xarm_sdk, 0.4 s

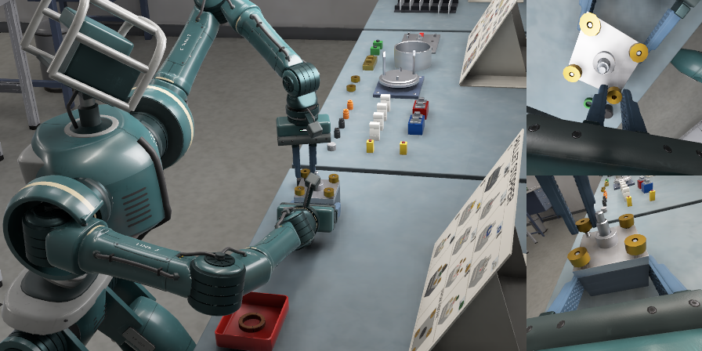R 397 218 27, -5 95 -30, 100 5 0, 84. L 364 277 81, -1 0 -100, -95 -30 1, 20. Base. Camera 798 -1342 943, -28 84 -46, 96 28 -7
right.set_servo_cartesian([397.4, 218.1, 27.5, 179.9, -72.6, 92.8])
right.set_gripper_position(648)
left.set_servo_cartesian([364.2, 277.3, 81.2, 179.6, 0.0, -72.6])
left.set_gripper_position(157)
base.move(0.0, 0.0, 0.0)

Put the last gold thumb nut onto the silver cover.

right.set_servo_cartesian([397.5, 217.8, 27.6, 179.2, -73.0, 93.4])
right.set_gripper_position(571)
left.set_servo_cartesian([364.2, 277.2, 75.8, 179.7, 0.1, -72.6])
left.set_gripper_position(0)
base.move(0.0, -0.1, 0.0)
